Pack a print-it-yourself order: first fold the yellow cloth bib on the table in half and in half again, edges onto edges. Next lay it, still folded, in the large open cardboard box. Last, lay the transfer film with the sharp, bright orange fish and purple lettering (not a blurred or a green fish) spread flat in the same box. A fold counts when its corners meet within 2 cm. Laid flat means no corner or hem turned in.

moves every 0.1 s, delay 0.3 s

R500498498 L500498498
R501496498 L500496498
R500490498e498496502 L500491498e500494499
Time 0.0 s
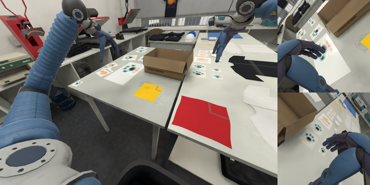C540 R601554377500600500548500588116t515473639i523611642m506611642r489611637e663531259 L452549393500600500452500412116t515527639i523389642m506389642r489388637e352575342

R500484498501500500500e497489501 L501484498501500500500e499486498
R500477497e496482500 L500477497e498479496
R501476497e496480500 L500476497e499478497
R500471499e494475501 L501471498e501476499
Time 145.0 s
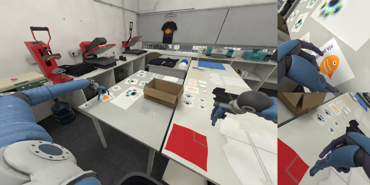C533 R612615343488599496540508591016t517518645i515567642m506533580r491531570e686566225 L399656463497600497437496422077t515522641i514394642m507466580r491468570e345575336

L501500499t500490500i500511500
L500500499t500493499i500510500
L500500498t500496499i500510500
L500500498t500496500i500510500
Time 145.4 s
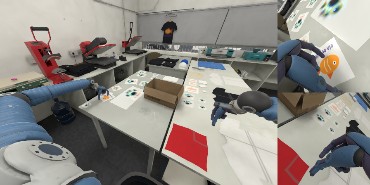C533 R612615343488599496540508591016t517518644i515567642m506533580r491531570e686566225 L400657464497600497437496422060t515511643i515407642m507466580r491468570e345576336

Lt500493498i500511500
L501499499t500491499i500511500
L501500499t500493501i500511500
Lt500493501i500511500
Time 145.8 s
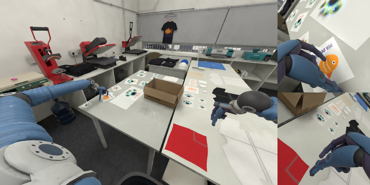C533 R612615343488599496540508591016t517518644i515567642m506533580r491531570e686566225 L399658464497600497437496422048t515505643i515420642m507466580r491468570e345576336

L500500499t500491501i500505500
Lt499488501i500505500
L500500499499500501500t499488501
Lt499488500m500501500
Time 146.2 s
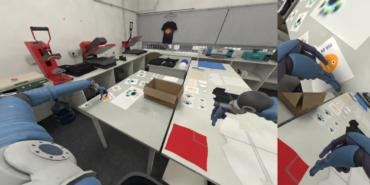C533 R612615343488599496540508591016t517518644i515567642m506533580r491531570e686566225 L399658464497600497437496422032t516496643i515435642m507465580r491468570e345577336

L501500499500500500500t499496501i500505499
Lt499487501i501514495m500502497r500500497
L500501498t498498500i500499500m500502501r500500501
L500502498t498498499m500502501r500500501
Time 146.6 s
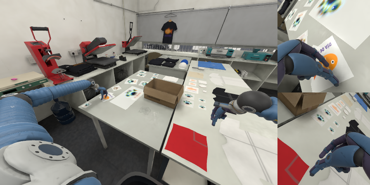C533 R612615343488599496540508591016t517518644i515567642m506533580r491531570e686566225 L399659464497600496437495422019t517484644i515438642m507464580r491468570e346578337

L500503499t498498500i500497502m500502501r500500501
L500502499t499486500i501512496m500502497r500499497
L500501499t499497500i500499501m500502501r500501500
Lt499495500i500502500m500502500r500500501
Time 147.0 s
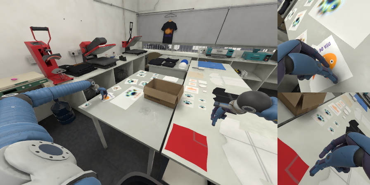C533 R612615343488599496540508591016t517518644i515567642m506533580r491531570e686566225 L399661464497600496437495422017t516483645i515439642m506464580r491468571e346578337

L499500494t498501499i499492502m500501501
L495500487m500501501
L493500482t498501500
L493500480i500497501
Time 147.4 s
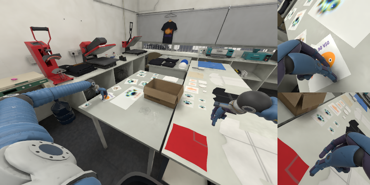C533 R612615343488599496540508591016t517518644i515567642m506533580r491531570e686566225 L399661464497600496437495422010t516478645i516443641m506464579r491469570e345578337

L494500485t498501500
L497500492i499498501
L500500497t498501499
hold
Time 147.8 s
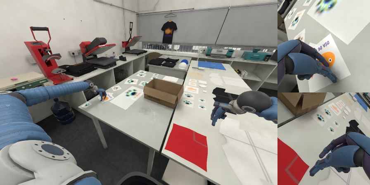C533 R612615343488599496540508591016t517518644i515567642m506533580r491531570e686566225 L397661458497600496437495422012t515479645i515439642m506464580r491468570e342570333

hold
L497500491500498500500
L491500482500496500500
L486500475500494500500
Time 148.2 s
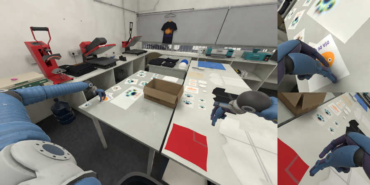C533 R612615343488599496540508591016t517518645i515567642m506533580r491531570e685566225 L396661457497600496437495422014t515480644i515438642m506464580r491468570e342570333

L485500473499494500500t497500500
L486500472499494501500
L486500473499494501500t499499500
L490500479500495500500t500499500
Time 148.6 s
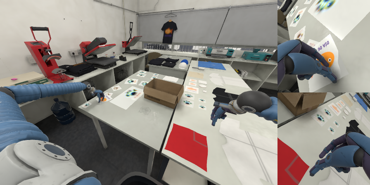C533 R612615343488599496540508591016t517518644i515567642m506533580r491531570e686566225 L392661450497600497442496418014t515479644i515437642m506464580r491468570e338557328

L495500489i501501500
L499496496
L500488499i500502500
L504481507t499496500i500504499
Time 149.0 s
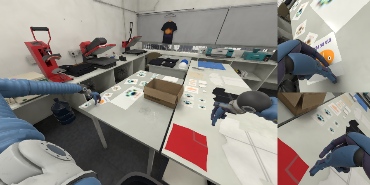C533 R612615343488599496540508591016t517518644i515567642m506533580r491531570e686566226 L387661441497600497449496414015t516480645i515437642m506464580r491468570e337547325

L510480518t499499500i500501500
L515487531
L517494543500499500500
L517499548
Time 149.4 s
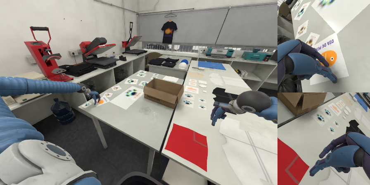C533 R612615343488599496540508591016t517518644i515567642m506533580r491531570e686566225 L388657443497600496449495414012t516479645i515439642m506465580r491468570e337548325

L517501549500498501500e526569530
L518500549
L519498550501499501500
L517499544
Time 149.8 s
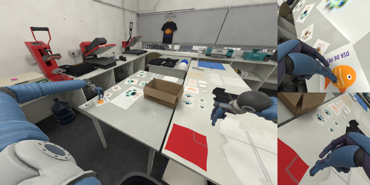C533 R612615343488599496540508591016t517518644i515567642m506533580r491531570e686566225 L395655462498600495450495414014t516480645i515438642m506465580r491468570e344575335

L514499536501499501500
L509498523
L504498509
hold
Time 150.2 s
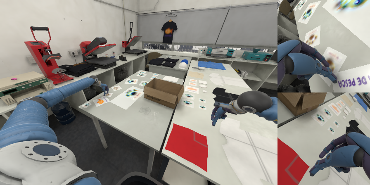C533 R612615343488599496540508591016t517518644i515567642m506533580r491531570e686566224 L402656482498600495451494413014t516480645i515438642m506465580r491468570e360593349

hold
hold
hold
L500497499
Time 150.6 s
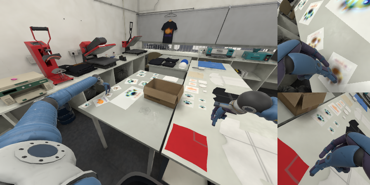C533 R612615343488599496540508591016t517518644i515567642m506533580r491531570e686566225 L403657486497600495452494413014t516480645i515438642m506465580r491468570e362594351

hold
hold
hold
L502504498
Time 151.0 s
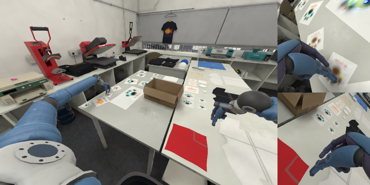C533 R612615343488599496540508591016t517518644i515567642m506533580r491531570e686566225 L403656486497600495452494413014t516480645i515438642m506465580r491468570e362594351

L504511498
L504512498
L502507499
L501502498
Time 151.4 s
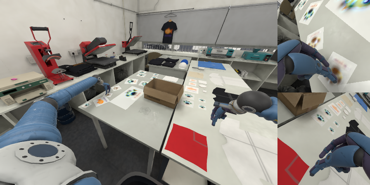C533 R612615343488599496540508591016t517518644i515567642m506533580r491531570e686566225 L404659486497600495452494413014t516480645i515438642m506465580r491468570e363595351

L501499499
L503499504i499499500
L507499510
L509499513t498498500
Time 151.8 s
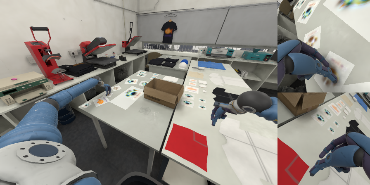C533 R612615343488599496540508591016t517518645i515567642m506533580r491531570e686566225 L404661486497600496452495413014t516480645i515439642m506465580r491468570e363596351

L509499513
L509499513i500498501
L508499512
L505499507t499496500i500497501
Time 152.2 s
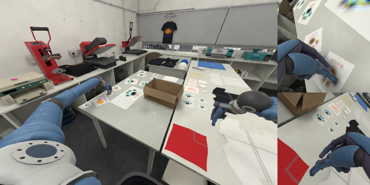C533 R612615343488599496540508591016t517518645i515567642m506533580r491531570e685566225 L407661492497600495452494413014t515481644i515439642m506465580r491468570e370599355

L502498502t498496500
L500492499
L499485496
L494480487501501500500t499500500i499500500
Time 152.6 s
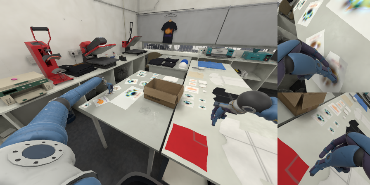C533 R612615343488599496540508591016t517518644i515567642m506533580r491531570e685566225 L409661495497600495452494413013t515479645i515439642m506464580r491468570e374600359

L490482476500503500500i500501500e476486485
L485488465500506499500
L483493457500510499500t499500500
L482498453500512499500
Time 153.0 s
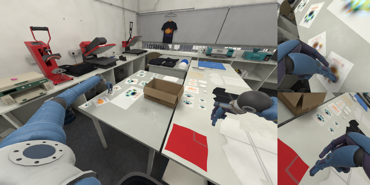C533 R612615343488599496540509591016t517518644i515567642m506533580r491531570e685566224 L407656490497600496450495414014t515479645i515437643m506464580r491468570e367596354

L483500453500513499500
L483500453500514499500
L484500454500513499500
L486499461499511499500
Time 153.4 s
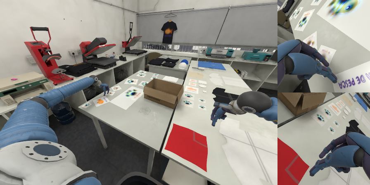C533 R612615343488599496540508591016t517518644i515567642m506533580r491531570e686566225 L400655472497600497436496423014t516480645i515437643m506465580r491468570e351586341

L489498469499509499500
L494498482
hold
hold
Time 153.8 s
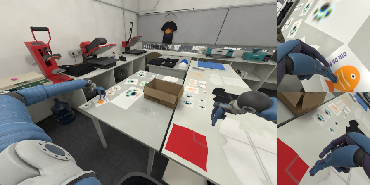C533 R612615343488599496540508591016t517518644i515567642m506533580r491531570e686566225 L395656456497600498425496435014t516480645i515437643m506465580r491468570e341569332

L500498499
L500498498t499502500i500499500
L500502499500501501500t499505500i500495500
L501506499t499508499i500492499
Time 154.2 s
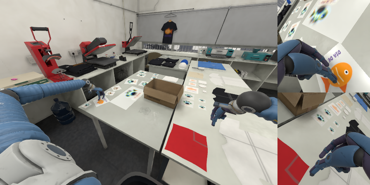C533 R612615343488599496540509591016t517518644i515567642m506533580r491531570e686566225 L394656455497600497424496435014t516480645i515437643m506465580r491468570e341568331

L501508499500501500500t499507499i500493499
L500507499i500496500
L500507499t499503500
L500506499
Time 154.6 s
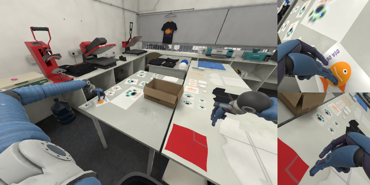C533 R612615343488599496540508591016t517518644i515567642m506533580r491531570e686566225 L394659455497600497423496436024t516486644i515430642m506465580r491468570e341570332

L500503498
L499501496
L499501489
L500501479i500499500
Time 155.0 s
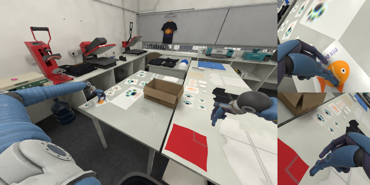C533 R612615343488599496540508591016t517518645i515567642m506533580r491531570e686566225 L394662455497600498423496436026t516489644i515429642m506466580r491468570e342572332

L505501469500499501500
L511501464499497501500
L516501462499496500500
L519501463499496500500i500500501
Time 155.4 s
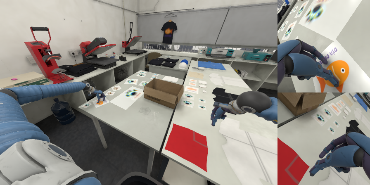C533 R612615343488599496540508591016t517518644i515567642m506533580r491531570e686566225 L395662448497600498424496436027t515489644i515428642m506466580r491468570e339562330

L522501464499496500500t499501499
L524501466499495500500
L525501467499493500500t499501500i501499501e503481500
L527501468499492500500i501498501
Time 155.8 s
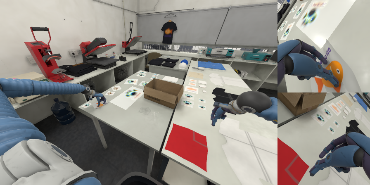C533 R612615343488599496540508591016t517518644i515567642m506533580r491531570e686567226 L402662434497600498428496431027t516489644i514429642m506466580r491468570e338546327

L528501469499492500500t499501500
L530501470499492500500
L530501470499492500500
L530501470499492500500i500497501
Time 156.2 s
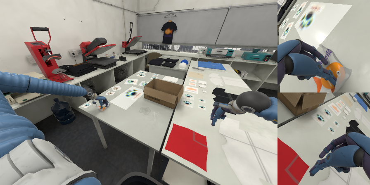C533 R612615344488599496540508591016t517518644i515567642m506533580r491531570e686567226 L413662422497600497436496423027t515489644i515429642m506466580r491468570e341535327

L530501471500492500500
L530501471500493500500
L530501470499495500500i501498501
L530501470499496500500
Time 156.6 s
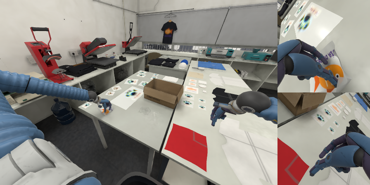C533 R612615344488599496540508591016t517518645i515567642m506533580r491531570e685567226 L425662411498600497446496416027t515489644i515428642m506466580r491468570e339536326

L529501470499496501500
L528501471499496501500
L523501476499497500500
L516501482499498500500
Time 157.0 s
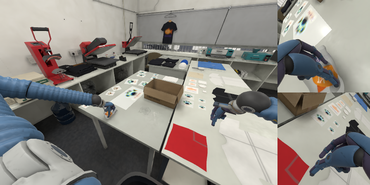C533 R612615344488599496540508591016t517518645i515567642m506533580r491531570e685567226 L438662400498600497452497412028t516489644i515427642m506466580r491468570e338543326

L508501489i500500501
hold
hold
hold
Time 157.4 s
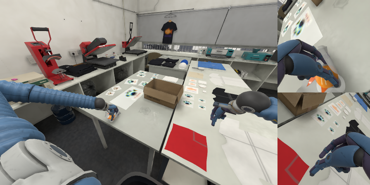C533 R612615344488599496540508591016t517518644i515567642m506533580r491531570e685567226 L445662393498600497455497411028t516489644i515427643m506466580r491468570e338547326

Li500501500
hold
Li501501500
Li501501500
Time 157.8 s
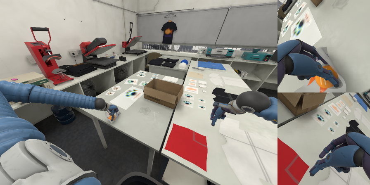C533 R612615344488599496540508591016t517518644i515567642m506533580r491531570e685567226 L445662393498600497455497411028t516489644i515427643m506466580r491468570e338547326

hold
hold
Li500501500
hold
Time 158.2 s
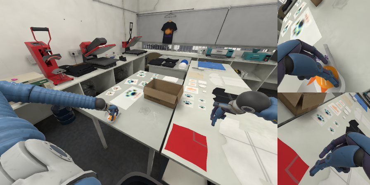C533 R612615344488599496540508591016t517518644i515567642m506533580r491531570e685567226 L445662393498600497455497411028t516489644i515428642m506466580r491468570e338548326

hold
hold
hold
hold
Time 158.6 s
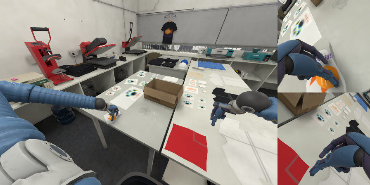C533 R612615344488599496540508591016t517518644i515567642m506533580r491531570e685567226 L445662393498600497455496411027t516489644i515428642m506466580r491468570e338548326

hold
Li500502500
hold
hold
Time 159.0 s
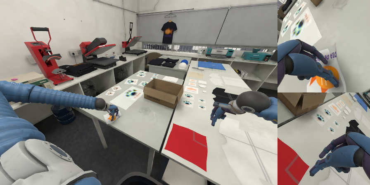C533 R612615344488599496540508591016t517518644i515567642m506533580r491531570e685567226 L445662393498600497455496411027t516489644i515428642m506466580r491468570e338548326

hold
hold
hold
Li501501500
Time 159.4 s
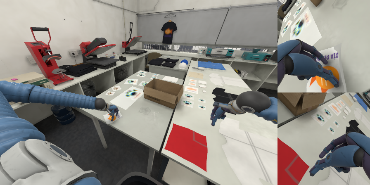C533 R612615344488599496540508591016t517518644i515567642m506533580r491531570e685567226 L445662393498600497455496411027t516489644i515428642m506466580r491468570e338548326

hold
L500498498
L500494498
L500487498
L500483498i499499500
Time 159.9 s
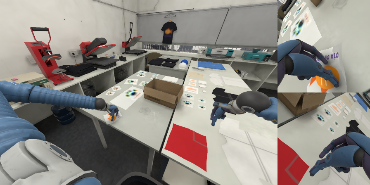C533 R612615344488599496540508591016t517518644i515567642m506533580r491531570e685566226 L445662393498600497455496411027t516489644i516429642m506466580r491468570e338548326

L500487498
L501494498
hold
hold
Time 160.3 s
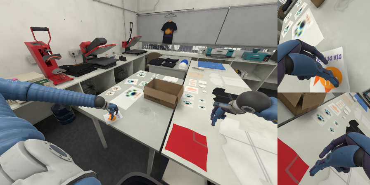C533 R612615343488599496540508591016t517518644i515567642m506533580r491531570e685566226 L445657393498600496455496411027t516489644i515429642m506466580r491468570e338544325

hold
hold
hold
L501498499
hold
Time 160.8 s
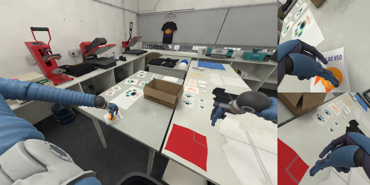C533 R612615343488599496540508591016t517518644i515567642m506533580r491531570e685566226 L445657393498600496455496411027t516489644i515428642m506466580r491468570e338544325

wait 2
L499499501500507500500
L497499503500515500500
L495498505500520500500
L495498507500522500500
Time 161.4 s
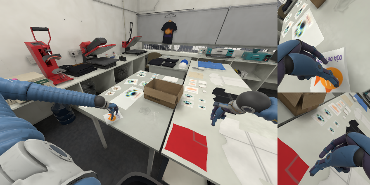C533 R612615344488599496540508591016t517518644i515567642m506533580r491531570e685566226 L445657393498600496454496412027t516489644i515428642m506466580r491468570e338543325

L496499507500522500500
L495500507500521500500
L496504506501518499500
L497508504501513499500
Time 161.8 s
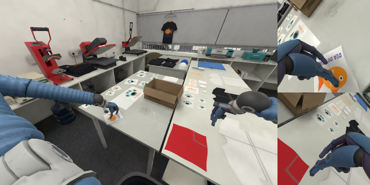C533 R612615344488599496540508591016t517518644i515567642m506533580r491531570e685567226 L443657396496600497430495429027t516489644i515428642m506466580r491468570e340538327

L499508501500508500500
L500506499
L500503498
L500500498500499500500
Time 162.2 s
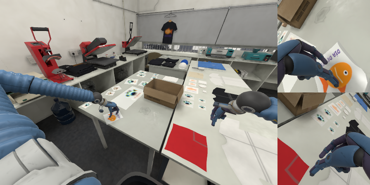C533 R612615343488599496540508591016t517518644i515567642m506533580r491531570e685566226 L441660398496600498415496447027t516489644i515428642m506466580r491468570e341537329

L499499496500495500500
L498499493500490500500
L498499491500488501500
L498499491500488501500
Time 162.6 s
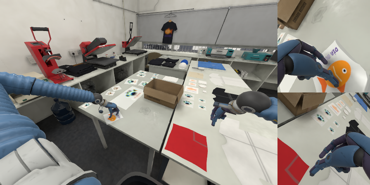C533 R612615343488599496540508591016t517518644i515567642m506533580r491531570e685567226 L442662398497600498415496448027t516489644i515428642m506466580r491468570e341538329

L498499491500487500500
L498499491500487500500
L498499491500487500500
L499499491500488500500
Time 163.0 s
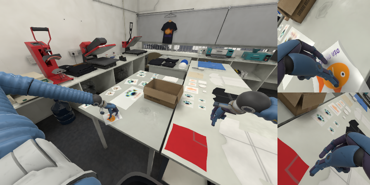C533 R612615343488599496540508591016t517518644i515567642m506533580r491531570e685567226 L440662395497600497425496434027t516489644i515428642m506466580r491468570e340537327

L499499491500488501500i501500501
L498499491500487501500
L497499491500487501500
L498500491500488501500
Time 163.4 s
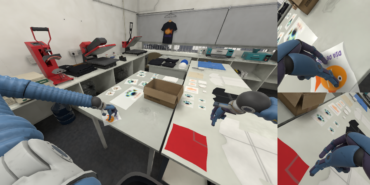C533 R612615344488599496540508591016t517518644i515567642m506533580r491531570e685567226 L440662392498600497439496421027t516489644i515428642m506466580r491468570e338539324

L499500494500492500500i500501500
L499499496
L499496498i499502500
L500492498
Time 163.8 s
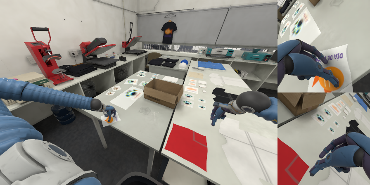C533 R612615344488599496540508591016t517518644i515567642m506533580r491531570e685567226 L439662390498600497454496411028t516489644i516427643m506466580r491468570e337540323

L500486499
L500482499i500499500
L501486498
hold
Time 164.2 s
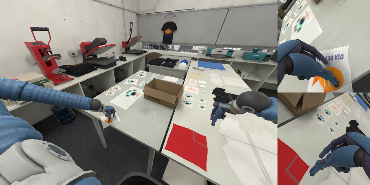C533 R612615344488599496540508591016t517518644i515567642m506533580r491531570e685566226 L439660389499600496455496411027t516489644i515429643m506466580r491468570e337537322

L500497499
hold
L500498499
hold
